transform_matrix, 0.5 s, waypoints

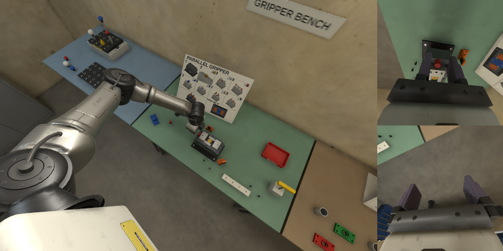R 368 -456 367, 0 0 -100, 0 -100 0, 94. L 479 268 133, 0 0 -100, 99 16 0, 36. Base. Head 45 64. Camera 204 43 898, 31 31 -90, 71 -71 0
right matrix: 1.000 0.001 0.000 0.368 0.001 -1.000 0.000 -0.456 0.000 0.000 -1.000 0.367; gripper: 0.094
left matrix: -0.162 0.987 0.001 0.479 0.987 0.162 -0.001 0.268 -0.002 0.001 -1.000 0.133; gripper: 0.036
base: 0.000 0.000 0.000
head: 0.784 1.119

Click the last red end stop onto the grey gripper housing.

right matrix: 1.000 0.001 0.000 0.368 0.001 -1.000 0.000 -0.456 0.000 0.000 -1.000 0.366
left matrix: -0.161 0.987 0.000 0.452 0.987 0.161 -0.003 0.413 -0.003 0.000 -1.000 0.099
base: 0.000 0.000 -0.001
